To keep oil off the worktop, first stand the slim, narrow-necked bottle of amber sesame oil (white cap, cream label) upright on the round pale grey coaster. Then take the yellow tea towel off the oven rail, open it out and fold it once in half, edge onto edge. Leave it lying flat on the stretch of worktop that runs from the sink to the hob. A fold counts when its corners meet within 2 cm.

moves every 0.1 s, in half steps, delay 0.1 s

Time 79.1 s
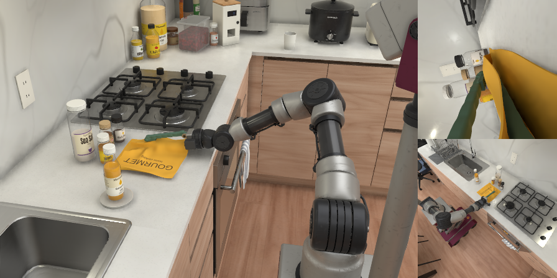C530 R444684567403515519515599497001e587632535

hold
hold
hold
hold
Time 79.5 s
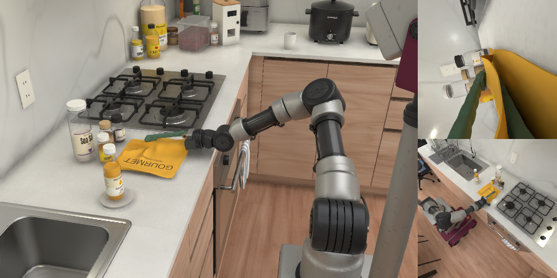C530 R444684567403515519515599497001e587632535

hold
hold
hold
hold
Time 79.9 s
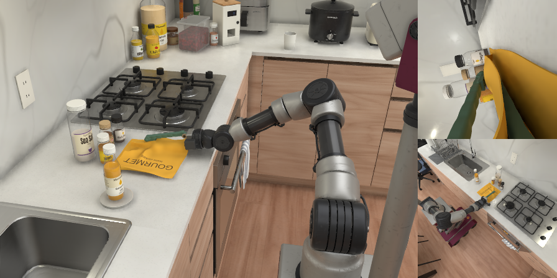C530 R444684567403515519515599497001e587632535

hold
hold
hold
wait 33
R497476487492502507500
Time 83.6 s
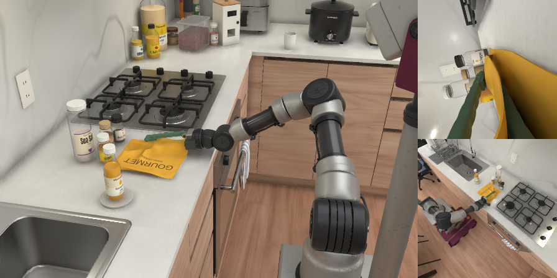C530 R444684567403515519515599497001e587632535

R492452472485502510500
R490438464479502513500
R488432458473502515500
R486436454466502516500
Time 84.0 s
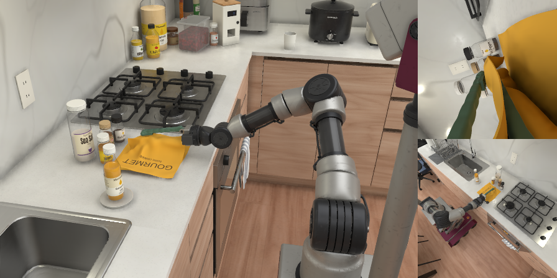C530 R441670559402509519504598478001e587626533

R486438446461502515500
R485444442456502517500
R483452438453502516500
R485464434452502515500e452488496
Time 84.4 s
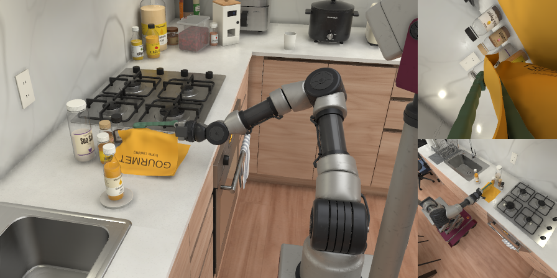C530 R436660546402503519493584447001e585621530

R486474428451502513500
R486488425455500512500
R487500427457500511500
R491504437465500509500
